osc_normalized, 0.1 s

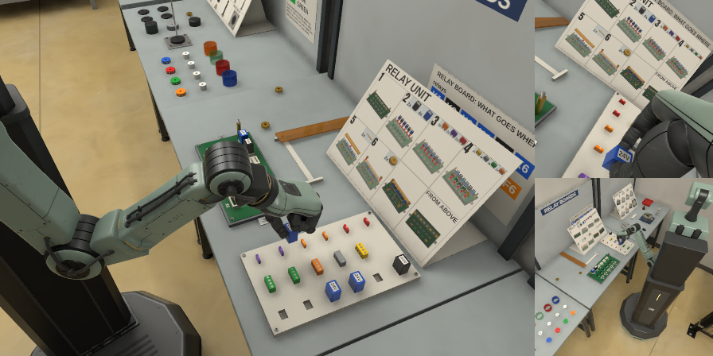R 329 454 114, 1 0 -100, 28 96 0, 4, tips 19 39 148, 21 72 150, 8 53 77, -13 51 68. Base. Camera 718 96 784, -56 43 -71, 61 79 -1

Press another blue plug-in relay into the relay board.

[-0.133, 0.049, 0.013, 0.000, 0.000, 0.000, 1.00, 0.000, 0.000, 0.000, 0.000, 0.000, 0.000, 0.000, 0.000, 0.000, 0.000, 0.000, 0.000, 0.000, 0.000, 0.000]
